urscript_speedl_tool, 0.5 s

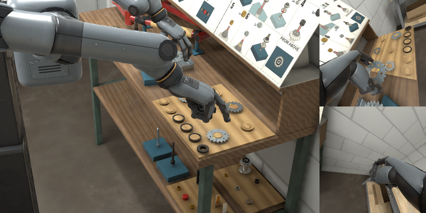R 98 731 1027, 9 100 -1, 99 -9 -12, 0, tips 35 77 95, 30 110 121, 6 40 65, -13 38 60. L 51 929 1733, 1 100 1, -92 1 39, 81, tips 17 -4 123, 29 -102 124, 6 -102 125, -13 -42 59. Base. Camera 1094, 0 56 83, 100 0 0

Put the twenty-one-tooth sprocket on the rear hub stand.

speedl(in_tool([0.000, 0.000, 0.000, 0.00, 0.00, 0.00]), a=5) # right
rq_move(255) # right
set_thumb([0.000, 0.000, 0.000]) # right
set_index([0.000, 0.000, 0.000]) # right
set_middle([0.000, 0.000, 0.000]) # right
set_ring([0.000, 0.000, 0.000]) # right
speedl(in_tool([-0.047, 0.059, -0.018, 0.02, 0.00, 0.50]), a=5) # left
rq_move(78) # left
set_thumb([0.000, 0.000, 0.000]) # left
set_index([0.000, 0.000, 0.000]) # left
set_middle([0.000, 0.000, 0.000]) # left
set_ring([0.000, 0.000, 0.000]) # left
set_base([0.000, 0.000, 0.000])
